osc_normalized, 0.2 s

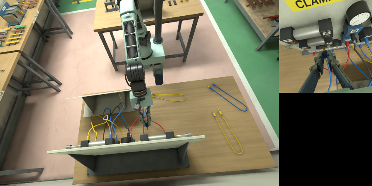R 642 -35 293, 49 4 -87, 8 -100 0, 13. Base. Camera 819 -11 967, -46 -6 -89, 8 99 -11

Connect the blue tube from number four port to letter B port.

[0.073, -0.065, 0.069, 0.006, 0.000, -0.089, 1.00, 0.000, 0.000, 0.000]
